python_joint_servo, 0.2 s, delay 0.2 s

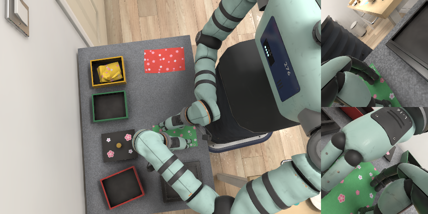R joints 32 0 -56 102 28 -125 111, 383 60 15, -1 0 -100, 100 -10 -1, 41, tips 13 12 105, 18 66 105, 4 66 106. L joints 58 34 -60 87 140 -136 -72, 385 131 14, 0 0 -100, 100 -10 0, 41, tips 13 -13 104, 17 -66 106, 4 -66 105. Torso joints 212. Base. Camera 440 169 918, -3 -21 -98, -97 23 -2
right.servo_j([0.559, 0.002, -0.981, 1.786, 0.480, -2.189, 1.931])
right.gripper.move(0.041)
right.move_thumb(0.013, 0.012, 0.105)
right.move_index(0.018, 0.066, 0.105)
right.move_middle(0.004, 0.066, 0.106)
left.servo_j([1.009, 0.591, -1.053, 1.519, 2.441, -2.378, -1.252])
left.gripper.move(0.041)
left.move_thumb(0.013, -0.013, 0.104)
left.move_index(0.017, -0.066, 0.106)
left.move_middle(0.004, -0.066, 0.105)
torso.move(0.212)
base.move(0.000, 0.000, 0.000)

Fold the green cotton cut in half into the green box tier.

right.servo_j([0.557, 0.005, -0.984, 1.787, 0.478, -2.185, 1.931])
left.servo_j([1.006, 0.587, -1.051, 1.514, 2.435, -2.378, -1.256])
left.move_thumb(0.013, -0.012, 0.104)
